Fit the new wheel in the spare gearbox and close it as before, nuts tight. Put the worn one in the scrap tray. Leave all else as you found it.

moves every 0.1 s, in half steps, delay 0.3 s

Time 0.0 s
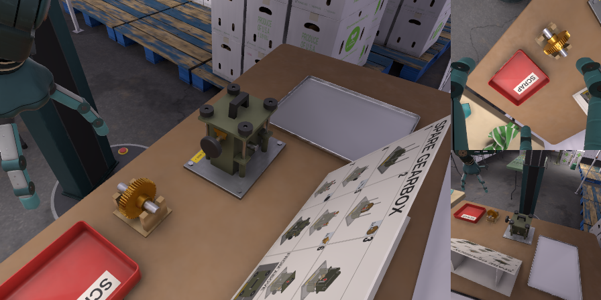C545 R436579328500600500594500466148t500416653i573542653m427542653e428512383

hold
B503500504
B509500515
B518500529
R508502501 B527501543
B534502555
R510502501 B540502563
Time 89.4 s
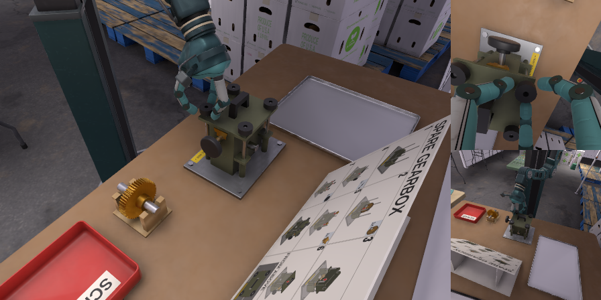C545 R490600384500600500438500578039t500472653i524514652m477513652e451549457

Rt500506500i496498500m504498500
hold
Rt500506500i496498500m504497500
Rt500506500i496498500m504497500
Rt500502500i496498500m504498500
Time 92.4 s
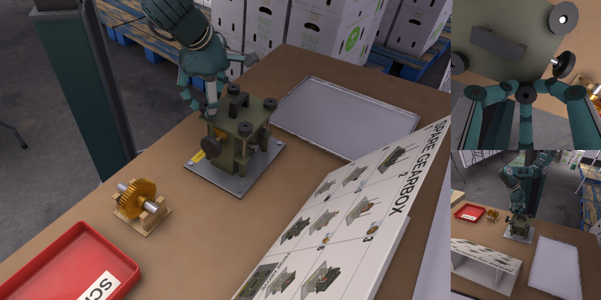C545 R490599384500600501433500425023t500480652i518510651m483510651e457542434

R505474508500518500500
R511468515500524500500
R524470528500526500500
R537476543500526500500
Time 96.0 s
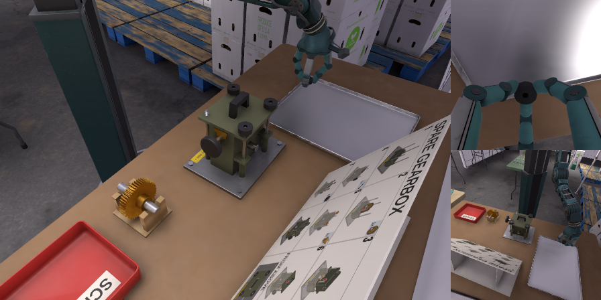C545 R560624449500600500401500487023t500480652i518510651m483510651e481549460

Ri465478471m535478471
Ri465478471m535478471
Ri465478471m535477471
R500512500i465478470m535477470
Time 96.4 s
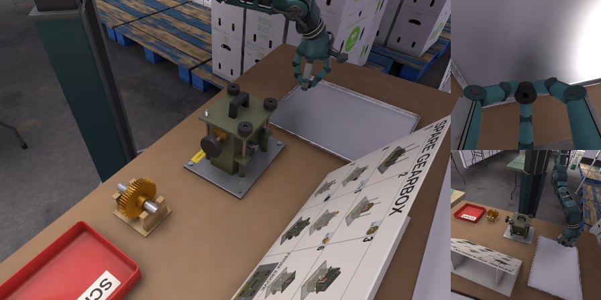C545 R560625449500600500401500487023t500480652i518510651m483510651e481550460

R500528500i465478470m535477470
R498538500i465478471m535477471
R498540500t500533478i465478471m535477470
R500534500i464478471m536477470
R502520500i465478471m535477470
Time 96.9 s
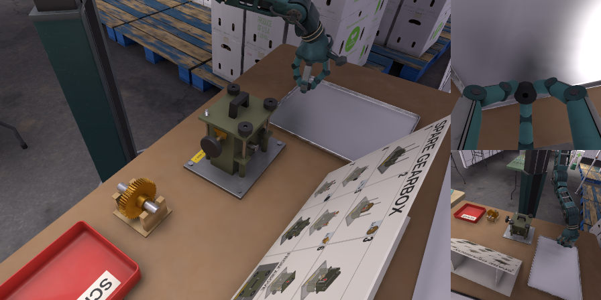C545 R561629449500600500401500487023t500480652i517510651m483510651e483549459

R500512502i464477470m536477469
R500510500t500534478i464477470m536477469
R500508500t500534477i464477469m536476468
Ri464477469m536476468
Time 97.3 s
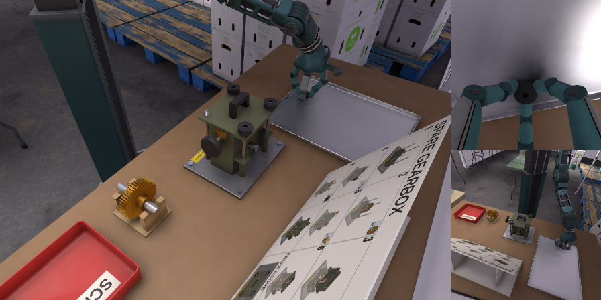C545 R561636449500600500401500487023t500480652i517510651m483510651e486548459

Ri464477469m536476468
Ri464477469m536476468
Rt500535477i463477469m537476468
R500502500i463476469m537476468
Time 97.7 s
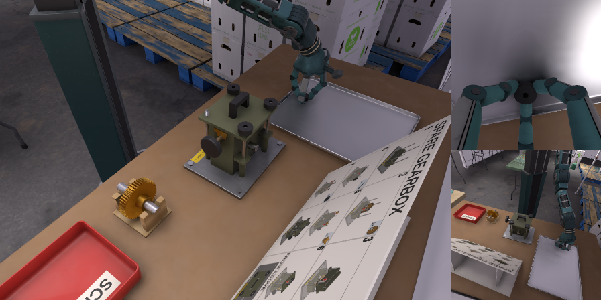C545 R561637449500600500401500487023t500480652i517510651m483510651e487547458

R500504500i463476469m537476468
R500506500i464476469m536476468
R498508500i464477469m536476468
R498510500t500534477i464476469m536476468
Ri464476469m536476468
Ri463476468m537475467
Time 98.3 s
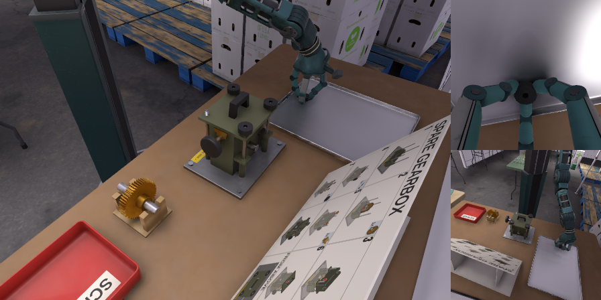C545 R561637449501600500401501487023t500480652i517510651m483510651e487547458

Rt500535476i462476467m538475466
Rt500537475i461475465m539474464
R498506500i461475465m539474464
R498500500i461475465m539474464
R498498500t500536475i462475465m538475464
Ri462475466m538475465
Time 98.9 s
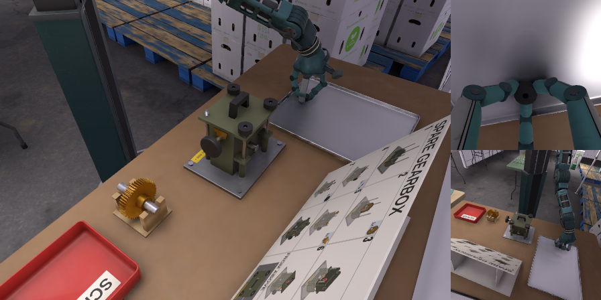C545 R561637449501600500401501487023t500480651i517510651m483510651e487547458

Ri462475466m538475465
Ri462475466m538474465
Rt500535477i463476468m537476467
R500500502t500518491i480487488m520486488
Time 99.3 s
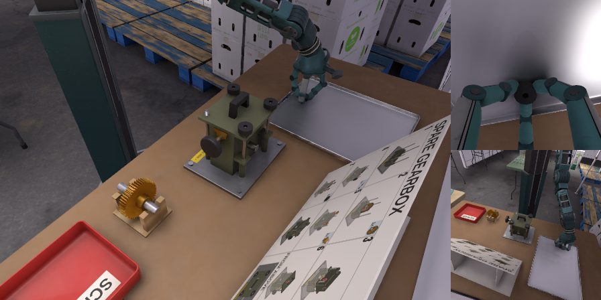C545 R560637449500600500401500487023t500480651i517510651m483510651e486547458

Rt500499500i499500500m501500500
Ri501500500m499500500
Rt500499500i501501500m499501500
Rt500499499i501500499m499501499
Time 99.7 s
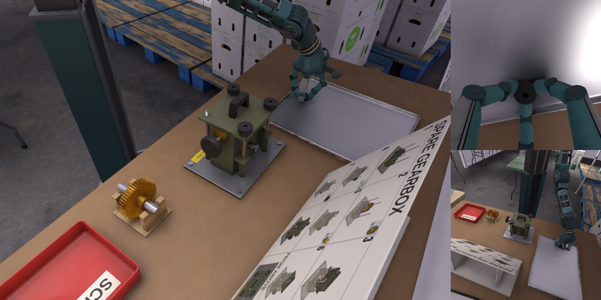C545 R560637449500600500401500487025t500479652i518510651m483510652e486547458

Rt500498499i502501499m498501499
Rt500493500i506503500m493504500
Rt500493501i506504501
Rt500495501m495503501
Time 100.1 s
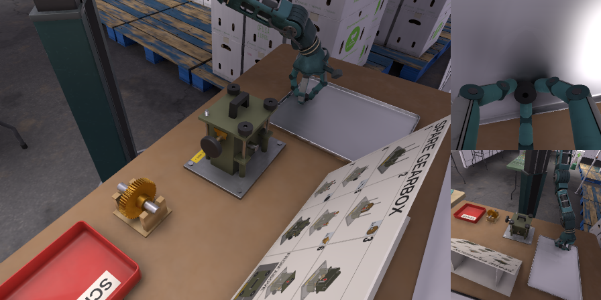C545 R560637449500600500401500487030t500476651i520512651m481511651e486547458

Ri502501501
R500488498
R502472498
R502464498
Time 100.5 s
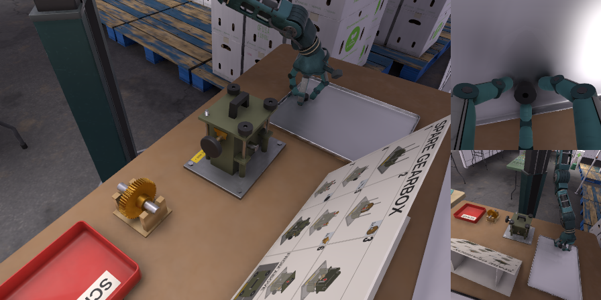C545 R560637449500600500401500487043t500470652i526515652m475515652e486547458

R500462500
R500470502
hold
hold
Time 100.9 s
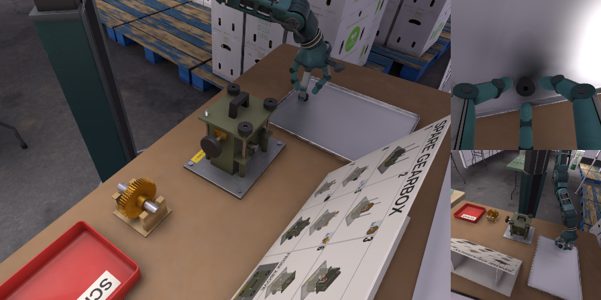C545 R561630449500600500401500487043t500470652i526515652m474515652e482549459

hold
R498494496500502500500
R479468486500508500500
R456440475500512500500
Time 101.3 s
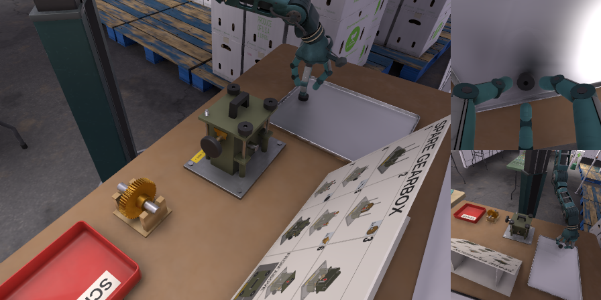C545 R561628449500600500401500487043t500470652i526515652m474515652e482550459

R446428470500516500500
R443428464500518502500
R439436461500518502500
R435444459500520502500
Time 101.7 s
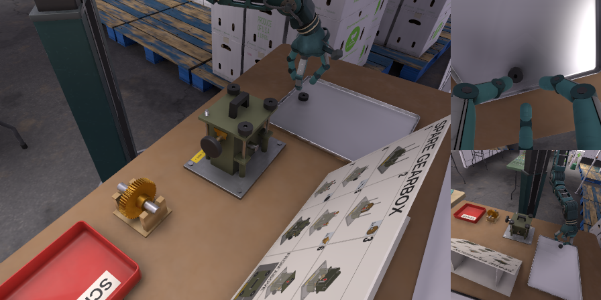C545 R553617444501600500400501495043t500470652i526515652m474515652e471554460

R434448457500522502500
R434448455500522502500
R432448453500522502500
R430450453500522502500
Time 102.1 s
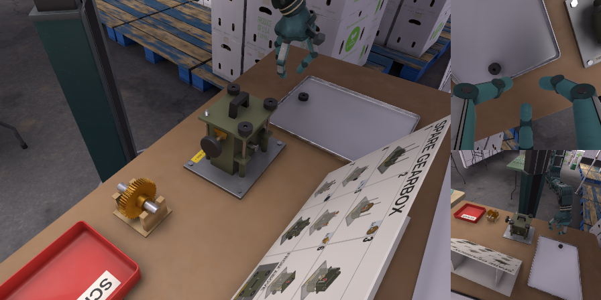C545 R539604435501600500401501510043t500470652i526515652m474515652e460556461

R434454453498522502500
R436458455498520502500
R442472454500520502500
R448486454500520502500
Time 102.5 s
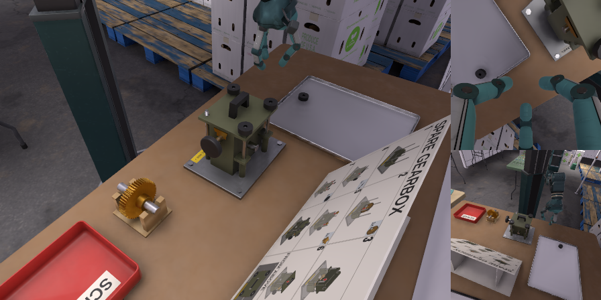C545 R524593425501600500404501527043t500470652i526515652m474515652e454557462

R454498451500520502500
R458508449500520502500
R460512449500520502500
R462512455498518502500
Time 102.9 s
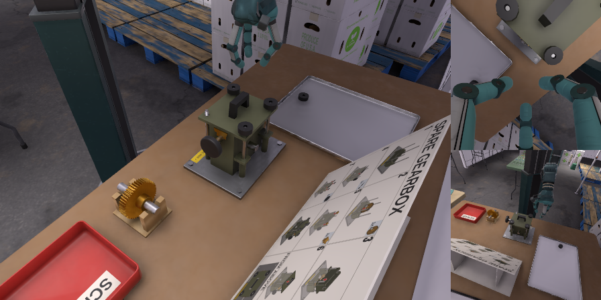C545 R513589415501600500409500541043t500470652i526515652m474515652e451558462

R478506472498510500500
hold
hold
hold
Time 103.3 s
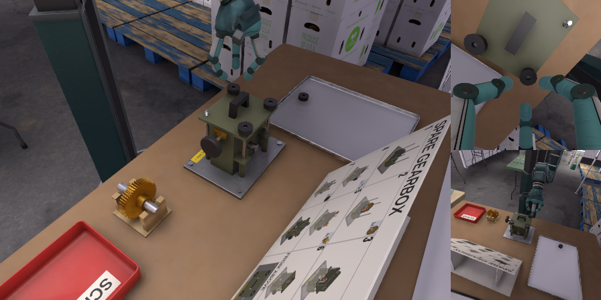C545 R505591406500600501415500552043t500470652i526515652m474515652e450558462

R500500500
R500504500500502500500t500502500i498499500m502499500
R500516500500506500500t500506498i492495497m507496498
R500530500500510500500t500502500i499499500m501499500
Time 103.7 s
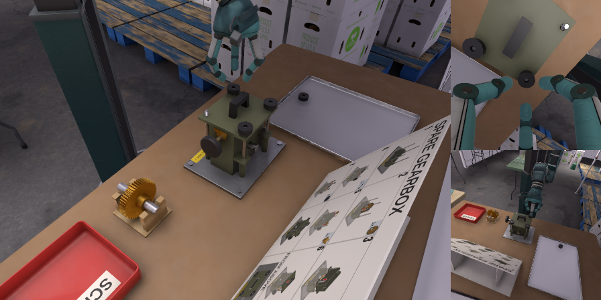C545 R505591406500600500415500552043t500470652i526515652m474515652e450558462

R500534500500508500500t500507498i491495497m508495497
R500530500t500498501i503502501m498501501
R500526500t500498501
R500524500i505503502
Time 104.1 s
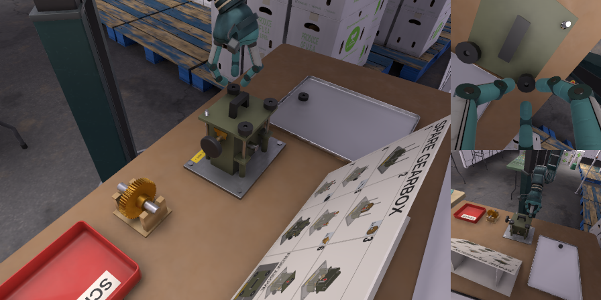C545 R505597406500600500418500557034t500474652i522512651m478512651e449558463

R500516500
hold
hold
hold
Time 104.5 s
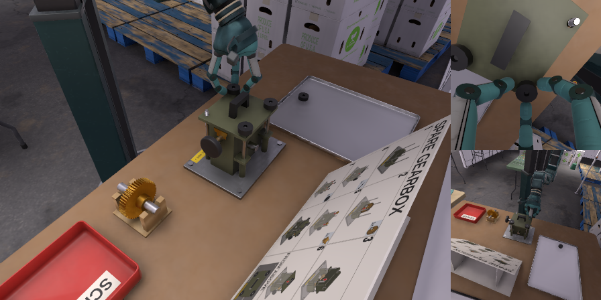C545 R505601406500600500418500557038t500472652i524514652m477513652e448558464

Rt500505500i496498500m503498500
hold
Rt500505500i496497500m503498500
Rt500505500i496497500m504498500
Rt500505500i496497500
Rt500500499i499500500m504498501
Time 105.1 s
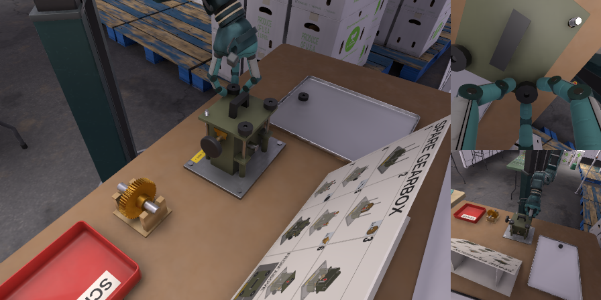C545 R505601406500600500418500557032t500476652i521512652m479512652e448558464

R500500500500494500500t500507497i492495496m507496497
R500500500500478500500t500522488i474485483m524486484
R502500500500464500500t500531482i464479472m534480473
R502498500500456500500t500525487i469482479m528484480
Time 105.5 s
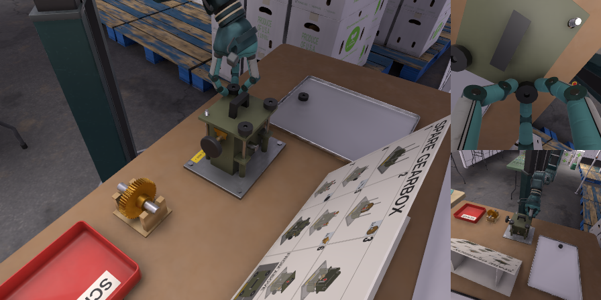C545 R505601406500600500417500555027t500478652i520511653m482511653e448558464

R500496500500452500500t500523488i470483480m526485482
R500496498500452500500t500522488
R500498498500452500500
R502498498500450500500t500524487i468482478m528484480
